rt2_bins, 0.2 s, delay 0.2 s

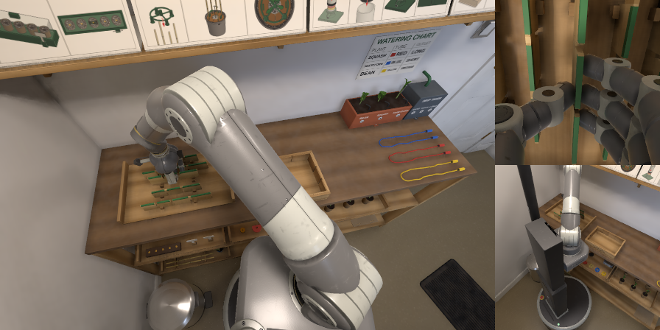R 436 499 90, 6 2 -100, 95 29 7, 0, tips 0 -13 175, 30 10 178, 0 10 178, -30 10 178. Base. Head 5 58. Camera 9 164 885, 53 5 -85, 9 -100 0

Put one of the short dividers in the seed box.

0 130 115 144 128 128 135 255 128 128 128 128 128 128 128 128 128 128 128 128 128 128 128 128 128
